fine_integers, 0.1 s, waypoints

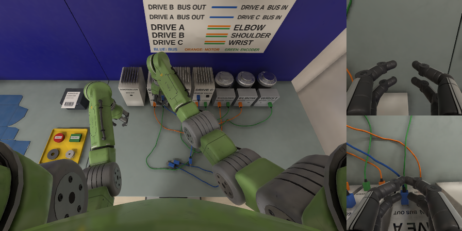R 548 60 967, -3 0 -100, 1 100 0, 0, tips 19 -3 146, 18 6 147, -18 13 145, -18 -13 145. L 436 279 945, 2 0 -100, 4 100 0, 28, tips 19 22 147, 18 -22 146, -18 -23 147, -18 23 147. Base. Head 0 62. Camera 96 1 1648, 47 0 -88, 0 -100 0
54825,6017,96673,-188,-31122,-54,0,1915,-274,14557,1842,594,14650,-1842,1304,14539,-1842,-1298,14529,43596,27869,94548,589,31226,41,2846,1865,2215,14664,1842,-2231,14637,-1842,-2251,14668,-1842,2258,14688,0,0,0,21,10801

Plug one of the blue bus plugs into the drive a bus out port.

55787,6009,96821,-58,-31145,-66,47,1875,2734,12455,1842,-3784,11176,-1842,-2871,11581,-1842,2910,11567,43668,27875,94509,590,31239,59,2905,1865,2214,14668,1842,-2317,14650,-1842,-2278,14713,-1842,2247,14693,42,-8,5,25,10794
